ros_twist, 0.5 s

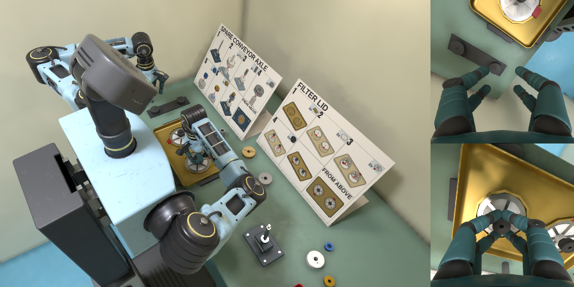R 318 144 36, 0 0 -100, -27 96 0, 0, tips 19 -7 130, 19 6 130, -19 8 131, -19 -8 131. L 308 441 140, 0 0 -100, -91 -42 0, 40, tips 18 28 131, 19 -28 131, -19 -28 131, -19 28 131. Base. Camera -19 -445 967, 36 51 -78, 82 -58 0

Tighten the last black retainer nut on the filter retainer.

right_twist: {linear: {x: -0.001, y: 0.000, z: 0.001}, angular: {x: 0.01, y: -0.01, z: 0.64}}
right_gripper: {position: 0.023}
right_thumb: {thumb_x: -0.001, thumb_y: -0.038, thumb_z: 0.009}
right_index: {index_x: 0.000, index_y: 0.053, index_z: 0.015}
right_middle: {middle_x: 0.000, middle_y: 0.056, middle_z: 0.016}
right_ring: {ring_x: 0.000, ring_y: -0.052, ring_z: 0.014}
left_twist: {linear: {x: 0.000, y: 0.000, z: 0.000}, angular: {x: 0.00, y: 0.00, z: 0.00}}
left_gripper: {position: 0.040}
left_thumb: {thumb_x: 0.000, thumb_y: 0.000, thumb_z: 0.000}
left_index: {index_x: 0.000, index_y: 0.000, index_z: 0.000}
left_middle: {middle_x: 0.000, middle_y: 0.000, middle_z: 0.000}
left_ring: {ring_x: 0.000, ring_y: 0.000, ring_z: 0.000}
cmd_vel: {linear: {x: 0.000, y: 0.000}, angular: {z: 0.000}}
